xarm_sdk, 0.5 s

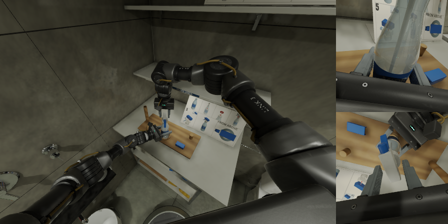R 614 -91 1085, 0 1 -100, 26 96 0, 40. L 617 -111 940, 32 -93 -17, -95 -32 0, 57. Base. Head -11 44. Camera 131 -16 1587, 71 -14 -69, -19 -98 0
right.set_servo_cartesian([614.1, -90.6, 1085.3, 179.7, -0.2, 164.8])
right.set_gripper_position(310)
left.set_servo_cartesian([616.6, -110.7, 940.4, -180.0, -80.1, -71.2])
left.set_gripper_position(442)
base.move(0.0, 0.0, 0.0)
head.move(-11.2, 44.0)

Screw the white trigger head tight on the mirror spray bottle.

right.set_servo_cartesian([614.3, -90.1, 1109.1, 179.8, -0.1, 203.5])
left.set_servo_cartesian([616.6, -110.3, 940.6, -180.7, -80.1, -70.4])
left.set_gripper_position(368)
base.move(0.1, 0.0, 0.0)
head.move(-11.1, 43.9)
